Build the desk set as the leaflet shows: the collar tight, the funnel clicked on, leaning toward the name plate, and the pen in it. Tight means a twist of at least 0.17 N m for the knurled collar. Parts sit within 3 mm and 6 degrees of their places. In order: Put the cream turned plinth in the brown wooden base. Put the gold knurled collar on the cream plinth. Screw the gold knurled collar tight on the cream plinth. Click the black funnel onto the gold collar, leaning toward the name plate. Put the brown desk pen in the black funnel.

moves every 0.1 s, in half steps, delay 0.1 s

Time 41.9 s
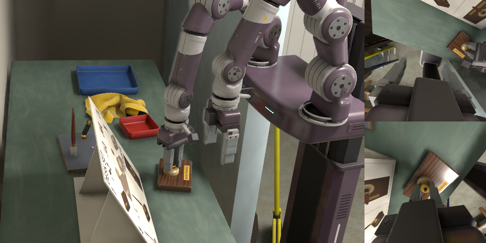C527 R508741634500600500584500554024e527618653 L537699590501600500463500593094e571581601

R506498500500620498500
R506498500500618500500
R506498500500610500500
R504498500500570498500
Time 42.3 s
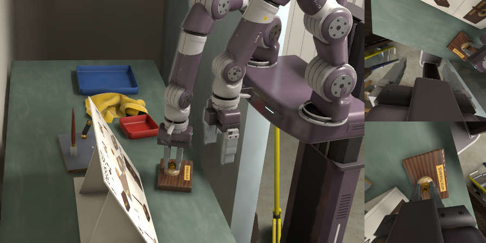C527 R508741634500600500595500469024e527618652 L537699590501600500463500593094e571581601

R504498500
R504498500500504500500
hold
hold
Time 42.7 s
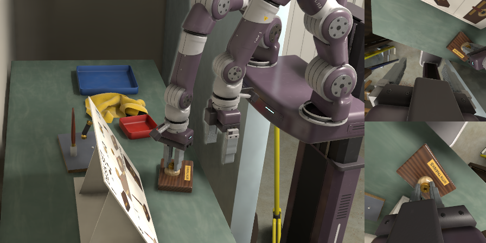C527 R508741634500600500586500450024e527618652 L537699590501600500463500593094e571581601

R504498500500500500514
R504498500500500500510
R504498500500490500500
R502498502500450500500
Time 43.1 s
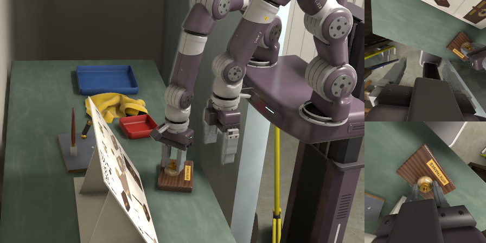C527 R508741634500600500587500450034e527618652 L538699590501600500463500593094e571581601

R500498504500408500500
R502500504500388500500
R502500504500384500500
R502498504500384500500
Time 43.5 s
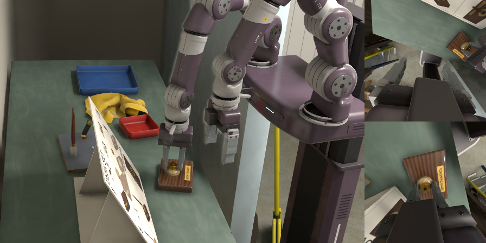C527 R509741634500600500599500516034e527618652 L537699590501600500463500593094e571581601

R500498504500386500500
R500498502500386500500
R500498502500384500500
R500498502500384500500
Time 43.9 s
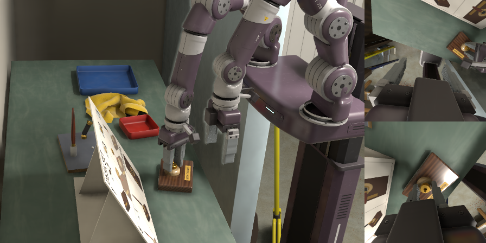C527 R508741634500600500551500586034e527618653 L537699590501600500463500593094e571581601

R500498502500386500500
R500498502500386500500
R500498502500384500500
R498498500500384500500
